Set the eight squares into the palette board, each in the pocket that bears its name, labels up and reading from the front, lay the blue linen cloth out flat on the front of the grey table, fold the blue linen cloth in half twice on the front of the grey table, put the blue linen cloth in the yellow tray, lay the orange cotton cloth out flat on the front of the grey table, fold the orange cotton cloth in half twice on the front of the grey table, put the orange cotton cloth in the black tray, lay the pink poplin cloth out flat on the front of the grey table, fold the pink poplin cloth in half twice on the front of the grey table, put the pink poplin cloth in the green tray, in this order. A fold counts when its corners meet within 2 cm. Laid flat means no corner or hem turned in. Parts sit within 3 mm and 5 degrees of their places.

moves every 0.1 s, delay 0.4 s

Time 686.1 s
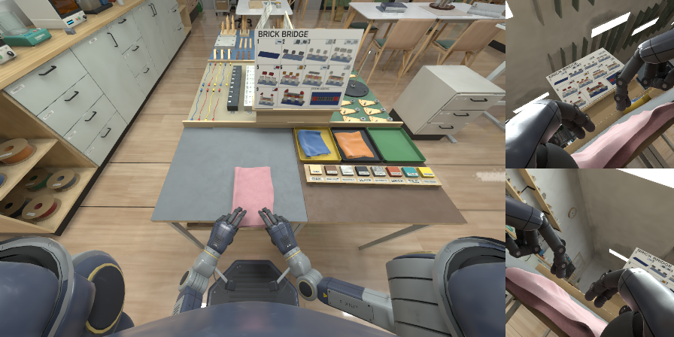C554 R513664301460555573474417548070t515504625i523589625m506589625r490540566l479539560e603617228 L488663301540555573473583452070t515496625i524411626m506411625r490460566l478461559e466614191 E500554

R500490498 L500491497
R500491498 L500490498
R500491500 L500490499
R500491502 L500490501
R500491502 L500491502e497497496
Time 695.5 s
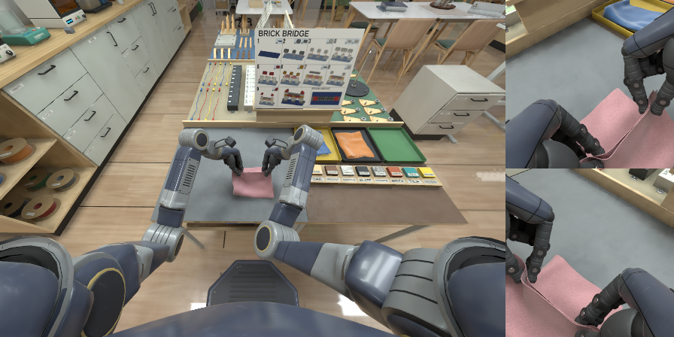C555 R515646345471588463469528591000t515535626i523549625m507550627r490542556l478542551e517619273 L488645345533586462465474410000t515462625i524451625m502454625r490457556l478458551e439628275 E500554

R501508510495500501500 L500507509495500500500
R501508509496499501500 L500508508496500501500
R501507508496499501500 L500508507496500501500
R501506506497500501500 L500508505496500500500
R500505504498500501500 L500505503
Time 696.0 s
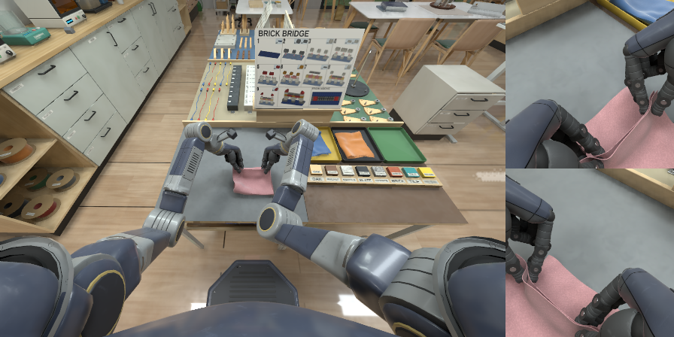C555 R515651351468582453467537587000t515536626i523549625m507550627r490542556l478542551e519614282 L487650352533581452465463414000t515462625i524451625m502454625r490457556l478458551e440624283 E500554

R500503501 L500503501499500500500
R500500499500500500500
L500499499
R501499499
hold
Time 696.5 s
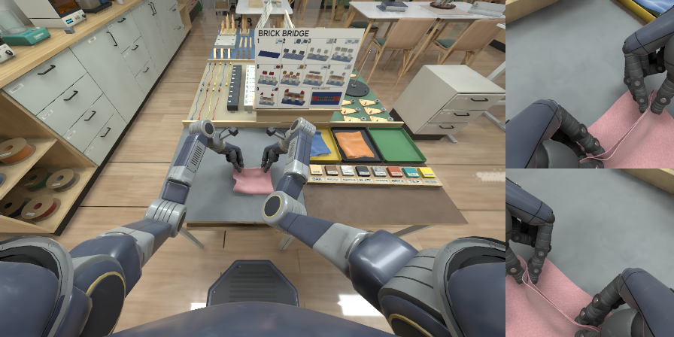C555 R515655355467578446465543583000t515536626i523549625m507550627r490542556l478542551e522611288 L487655355533578446465457417000t515462625i524450625m502454625r490457556l478458551e441620288 E500554

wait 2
R500500500 L500500500
R500501501 L499500501
R501501502 L500501501
R501500502 L500501502
R501501503 L500501503
R501502503 L500501503
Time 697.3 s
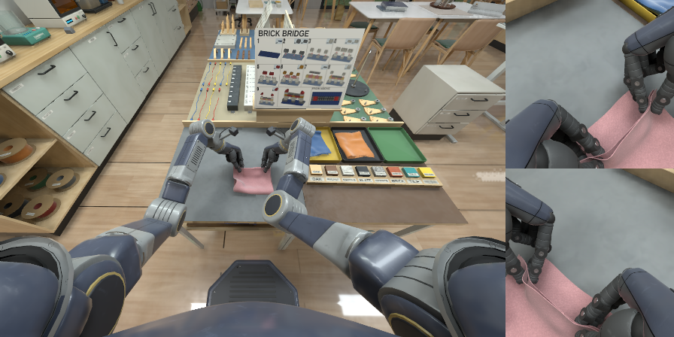C555 R514655356467578446465543583000t515536626i523549625m507550627r490542556l478542551e522611288 L487655355533577446465456417000t515462625i524451625m502454625r490457556l478458551e441620288 E500554

R501502503 L501502503
R501501503 L500501503
R501500502 L500501502
R501500501 L500501501
hold
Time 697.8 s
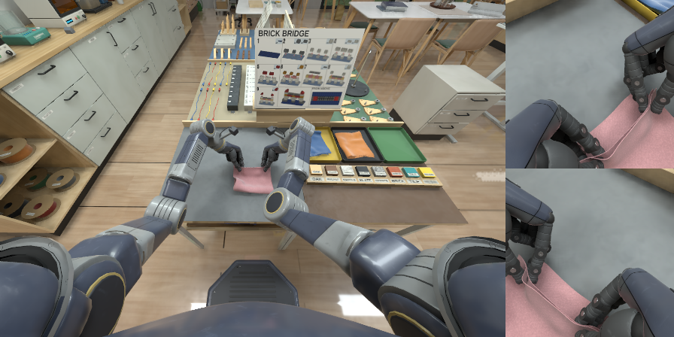C555 R515656358467578446465543583000t515536626i523549625m507550627r490542556l478542551e523610290 L487656357533577446465456417000t515462625i524450625m502454625r490457556l478458551e441619289 E500554

R500499500
hold
hold
R501498500 L500498500
R501496501t501517494i499496498m498493495r500500501l500499501 L500495501t501487495i499506498m503503498r500501501l500501501
R500495503t500503497i501508501m499507498r500497503l501499503 L500494503t500500498i501491501m503492500r500500504l501503503
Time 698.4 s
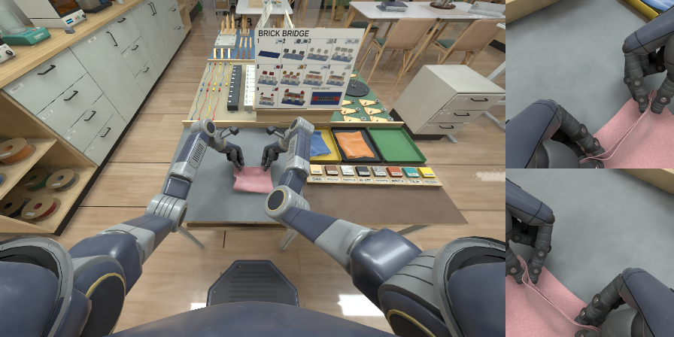C555 R515657359467578446465543583000t515536626i523549625m507550627r490542556l478542551e524609291 L488657359533577446465457417000t515462625i524450625m502454625r490457556l478458551e441618290 E500554

R500495504t500491499i501517500m499516500r500498506l501498507 L500495504t499511499i500484500m503480500r500504507l501502507
R500497505t500487499i500516500m500517499l500499505 L501496505t499515500i500484500m501480500r500502508l501501507
R500498505i499513499m500513499r500500503 L501496506i500486499m501485500l500500505
R500498505t500495500i499505499m500505499r500500502l500500502 L501497506t500505501i500493499m500494500r500500502l500500502
R500497505r500500502 L501497506m500499500r500500502
R500493504r500500502e501490508 L501493505r500500501
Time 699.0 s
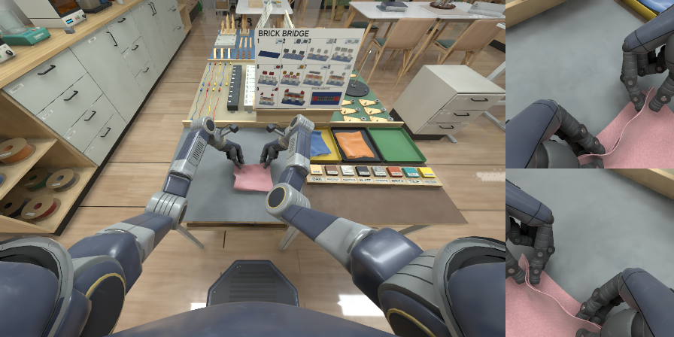C555 R515655361467578446465543583006t515536624i524557626m506557626r490540559l479540554e524608292 L487655360533577446465456417005t516464623i524444627m506444625r490458560l479461554e441617292 E500554

R501488504r500500502l500500501 L500487504e497491508
R500483502r500500502 L500482501
R501483500l501499501 L500482499
R500487499 L501488499
hold
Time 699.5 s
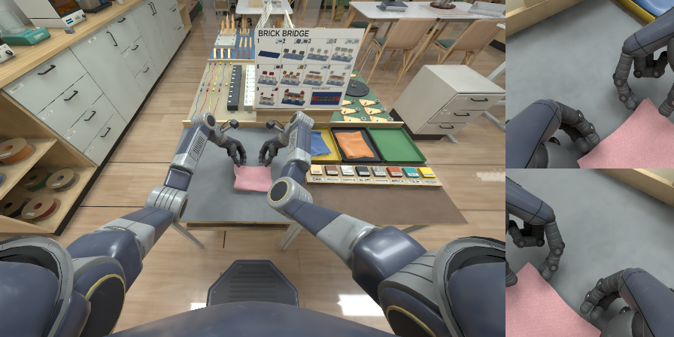C555 R515654364467578446465543583030t515524624i523569625m506569625r490540564l478540558e525605295 L488653364533577446465456417030t515476625i524431625m506431625r490460566l479461559e442614295 E500554

hold
L500499499
hold
hold
R501499498
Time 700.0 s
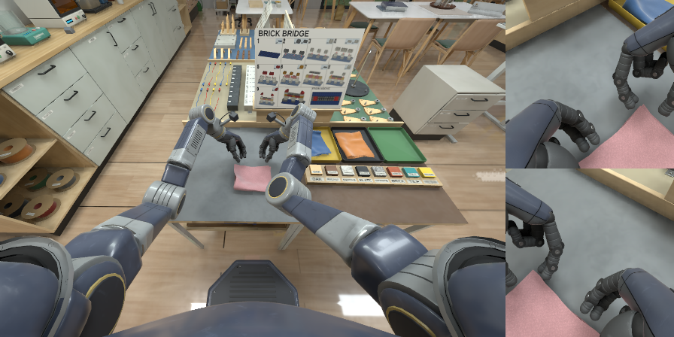C555 R515647365467578446465543583030t515524624i523569625m506569625r490540566l479539559e524603297 L488647364533577446465457417030t515476625i524431625m506431625r490460566l479461559e441612297 E500554

hold
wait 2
R504498497502500499500 L501499497501498502500t500508500i500492500m500492500
R508495495505499498500 L503499496503496504500t500510500i500490500m500490500
R510491492508497497500 L504498494505494505500
R513489490511497497500 L504496493507493506500
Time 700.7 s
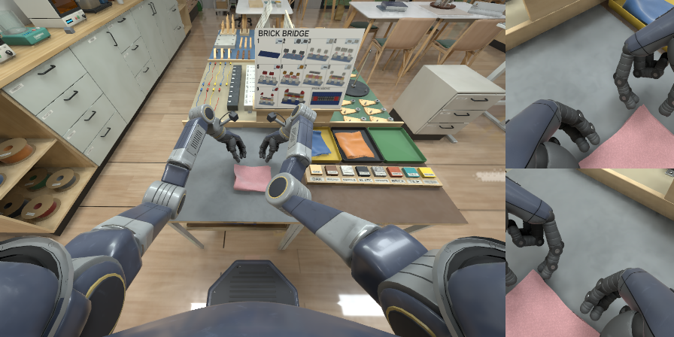C555 R515647365467578446465543583030t515524624i523569625m506569625r490540566l479539559e524603297 L488647364533577446465457417030t515476625i524431625m506431625r490460566l479461559e441612297 E500554

R517489488513497496500 L505495492507491508500
R520488486514496495500 L506496492508490509500
R521487483514495495500 L507497491508489510500
R521488481514495495500 L507498491508489510500
R520490479514495495500e500516480 L508499491508490509500
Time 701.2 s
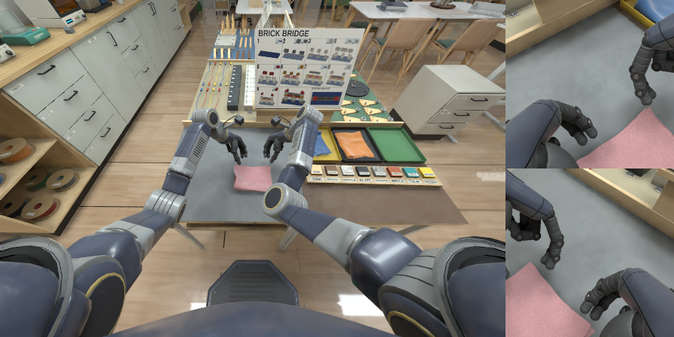C555 R521644362473586457464532588030t515524624i523569625m506569625r490540566l479539559e522607292 L489646362530584456477461411049t515485625i524421625m506421625r490460566l479461559e441616293 E500554

R519493477513494496500 L508500491508490509500
R519495475511493497500 L510501489508490510500
R519496473510494497500 L512503487508490510500
R519496472510494497500 L513507486509489509500
R519495472510494497500 L513511486508490509500
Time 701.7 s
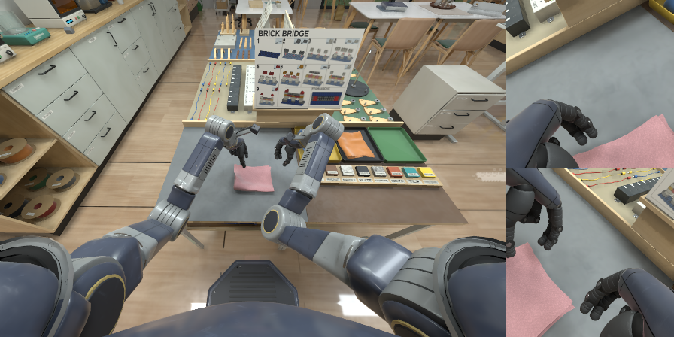C555 R532638353485597481458511590030t515524624i523569625m506569625r490540566l479539559e521617281 L492646359522594475503474403050t515486625i524421625m506421625r490460566l479461559e442622286 E500554

R517494473510495497500 L513512486507491509500
R514495476508496498500 L512511488507491508500
R511496482506496498500 L510509490506493506500
R508498488504497498500e504504492 L507506493504496504500
R503499494 L503503497502498502500
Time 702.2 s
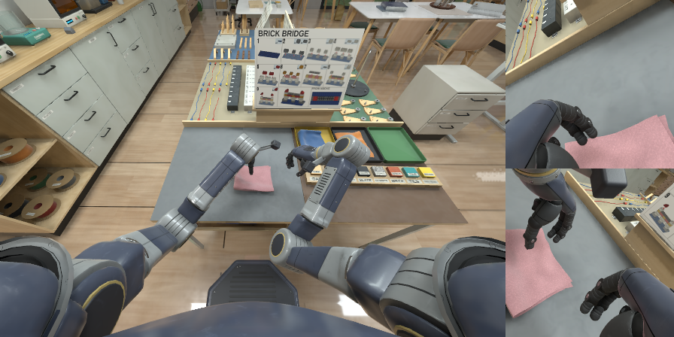C555 R543636340492600500449496586030t515524624i523569625m506569625r490540566l479539559e527627268 L498649353507599493525492404050t515486625i524421625m506421625r490460566l479461559e447626282 E500554

hold
R500499499500500500500
hold
hold
L498498498498501499500
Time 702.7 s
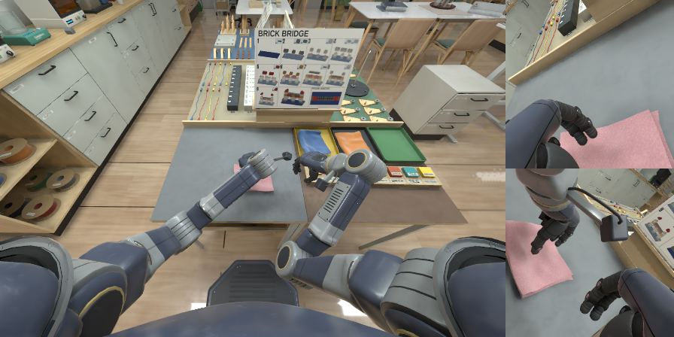C554 R547635333495600508444490582030t515524624i523569625m506569625r490540566l479539559e530631261 L502653350499600502534502406050t515486625i524421625m506421625r490460566l479461559e450627280 E500554

L495496497496502499500
L493495496494504499500
L492494495492505498500
L491492494490506498500
L490492493489506498500
L490492493489507497500
